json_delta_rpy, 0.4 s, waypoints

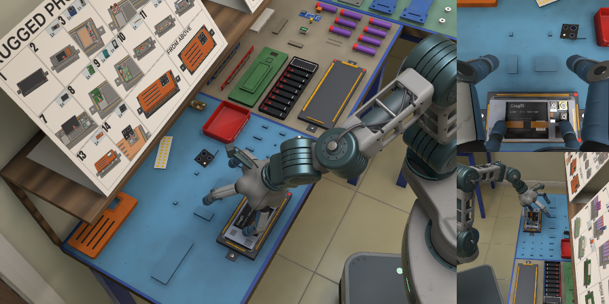R 542 -34 73, 47 -22 -85, -84 -39 -37, 134, tips 0 -76 157, 76 0 158, 0 76 157, -77 0 157. Base. Camera 434 551 1061, 12 -58 -81, -99 -10 -8

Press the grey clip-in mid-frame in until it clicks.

{"arm": {"position": {"x": 0.4, "y": -0.5, "z": 10.7}, "rotation": {"roll": -0.5, "pitch": -0.5, "yaw": -0.1}, "grip": 0.84, "thumb": {"thumb_x": 0.0, "thumb_y": -0.1, "thumb_z": 0.3}, "index": {"index_x": 0.4, "index_y": 0.0, "index_z": -0.1}, "middle": {"middle_x": 0.0, "middle_y": 1.2, "middle_z": 0.9}, "ring": {"ring_x": 0.0, "ring_y": 0.0, "ring_z": 0.9}}}
